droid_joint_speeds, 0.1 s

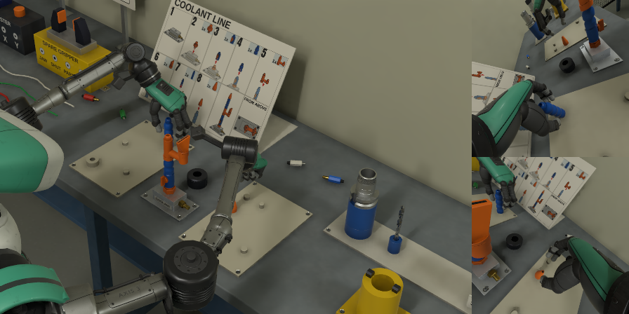R joints 101 10 -82 60 -93 58 -163, 649 94 90, -12 17 -98, 81 59 0, 40, tips 15 19 124, 24 75 125, 6 74 125, -10 40 66, -22 39 59. L joints 77 50 -39 58 90 -85 -56, 626 383 56, 0 0 -100, -57 82 0, 40, tips 15 -20 124, 24 -74 125, 6 -75 125, -10 -41 66, -21 -39 59. Torso joints 180. Camera -70 -1083 1249, 41 67 -62, 86 -50 3

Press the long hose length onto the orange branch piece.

[0.00, 0.00, 0.00, 0.01, 0.00, 0.00, 0.00, 0.58, 0.000, 0.000, 0.000, 0.000, 0.000, 0.000, 0.000, 0.000, 0.000, 0.000, 0.000, 0.000, 0.000, 0.000, 0.000, 0.01, -0.02, -0.01, -0.01, -0.01, 0.01, 0.00, 0.65, 0.001, -0.029, -0.002, 0.000, 0.020, 0.000, 0.000, 0.032, 0.000, 0.000, 0.000, 0.000, 0.000, 0.000, 0.000, 0.000]
